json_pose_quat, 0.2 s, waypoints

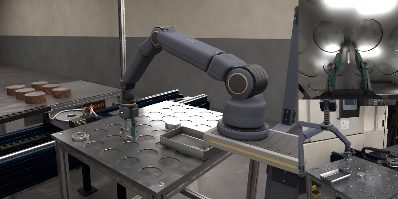R 641 -60 19, 0 0 -100, 0 -100 0, 40. Camera -172 654 456, 67 -70 -25, -72 -69 -1
{"arm": {"position": [0.641, -0.060, 0.019], "rotation": [0.002, -1.000, 0.000, 0.001], "gripper": 0.040}}

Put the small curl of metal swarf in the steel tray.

{"arm": {"position": [0.641, -0.060, 0.017], "rotation": [0.002, -1.000, 0.000, 0.000], "gripper": 0.003}}
